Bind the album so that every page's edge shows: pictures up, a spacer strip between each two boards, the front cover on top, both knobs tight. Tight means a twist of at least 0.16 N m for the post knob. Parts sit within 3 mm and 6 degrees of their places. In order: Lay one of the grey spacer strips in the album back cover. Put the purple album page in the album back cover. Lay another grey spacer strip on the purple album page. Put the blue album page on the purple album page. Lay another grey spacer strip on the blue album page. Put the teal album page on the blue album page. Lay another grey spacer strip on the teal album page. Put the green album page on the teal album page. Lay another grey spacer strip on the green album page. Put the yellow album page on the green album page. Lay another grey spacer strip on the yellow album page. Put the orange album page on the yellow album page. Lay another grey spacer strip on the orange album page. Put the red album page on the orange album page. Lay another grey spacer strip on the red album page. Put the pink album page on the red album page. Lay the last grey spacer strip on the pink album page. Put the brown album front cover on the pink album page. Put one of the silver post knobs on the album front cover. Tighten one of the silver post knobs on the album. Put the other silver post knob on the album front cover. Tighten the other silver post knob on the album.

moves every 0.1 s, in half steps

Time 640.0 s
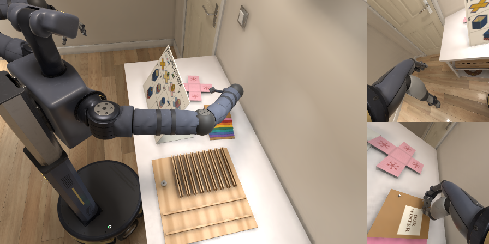C551 R571735472500600500513500599017t515531624i523563625m505563625r490542557l479541551e529667384 L377678523500600500433500426096t515512623i521394624m504394625r487393622l472396602e287634472

R499506498498528501500r500501499l500501499e502476491
R499506498500536500500
R500506500500536500500
R500506500498536501500
R500506500498536501500
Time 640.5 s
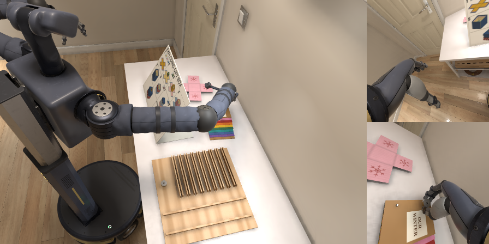C551 R571735472500600500544500590017t515531624i523563625m505563625r490542556l478542551e529660383 L377678523500600500433500426096t515512623i521394624m504394625r487393622l472396602e287633472

R500506500498536501500
R500506500498534501500
R500506500500522500500
hold
hold
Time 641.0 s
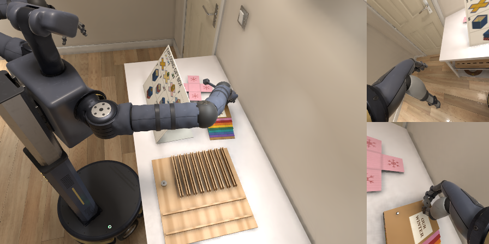C551 R571735472500600501561499580017t515531624i523563625m505563625r490542556l478542551e529655384 L377678523500600500433500426096t515512623i521394624m504394625r487393622l472396602e287633472

hold
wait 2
R500506500498516501500
R500506500498530501500
R500506500498534499500
R500504500498536499500
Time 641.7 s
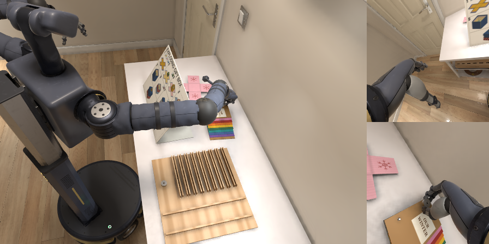C551 R571735472500600501575499566017t515531624i523563625m505563625r490542556l478542551e529654386 L377678523500600500433500426096t515512623i521394624m504394625r487393622l472396602e287633472

R502504499498536501500
R502504499498536501500
R502504499498536501500e495494526
R502504501500534500500
R502504499499522498500
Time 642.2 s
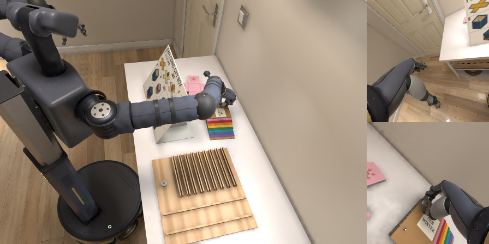C551 R571735472500600501592500540017t515531624i523563625m505563625r490542556l478542551e528653391 L377678523500600500433500426096t515512623i521394624m504394625r487393622l472396602e287633472

hold
hold
R502504499498500501500
hold
hold
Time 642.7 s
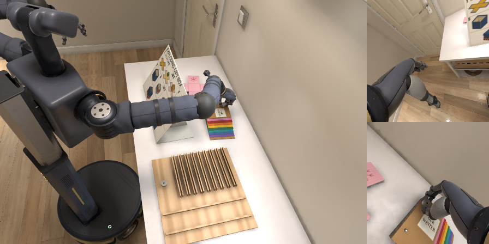C551 R571735472501600501592499539017t515531624i523563625m505563625r490542556l478542551e528653392 L377678523500600500433500426096t515512623i521394624m504394625r487393622l472396602e287633472

R502504499498516501500t501517495m501492497r500501500
R502504499498530501500
R502504499498534501500
R502504499500536500500
R502504499500536500500
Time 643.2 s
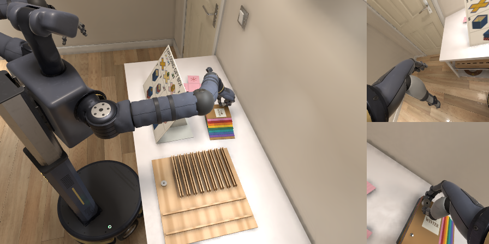C551 R571735473500600501599500513017t514531624i523562624m507563625r490543556l478542551e527654396 L377678523500600500433500426096t515512623i521394624m504394625r487393622l472396602e287633472

R502504499498536501500
R502504499498536501500e489500539
R502504499498534501500t503518494i499493498
R500504500498522501500
hold
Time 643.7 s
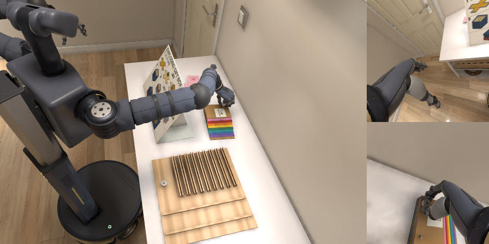C551 R571735473500600500599500488017t514531624i524562625m507564625r490543556l478542551e525654404 L377678523500600500433500426096t515512623i521394624m504394625r487393622l472396602e287633472

hold
hold
R502504499t503513496i499495498m499493497
Rt501504499i499498499m500498499
Rt500499500i500501500m500501500
Rt500498500i500502500m501502500
